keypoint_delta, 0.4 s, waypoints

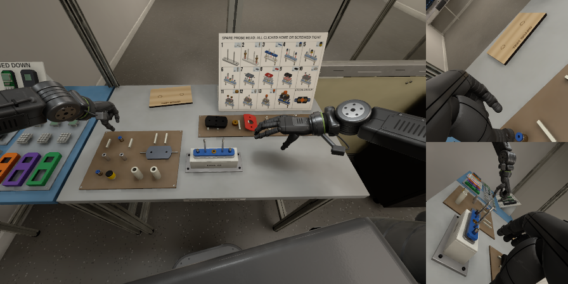R 177 420 312, -42 91 7, -89 -42 16, 81, tips 13 -10 103, 18 89 104, 3 90 105, -11 90 102, -24 88 86. L -335 431 395, -1 100 0, -6 0 -100, 14, tips 12 -21 105, 13 -58 105, 5 -36 63, -8 -34 56, -17 -33 50. Base. Head -13 53. Camera 534, 0 80 60, 100 0 0

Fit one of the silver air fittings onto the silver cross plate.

R500500500t500500500i500500500 L473562506502500496503500505t500500500i500500500m500500500r500500499l500500500 B500500500 E500500
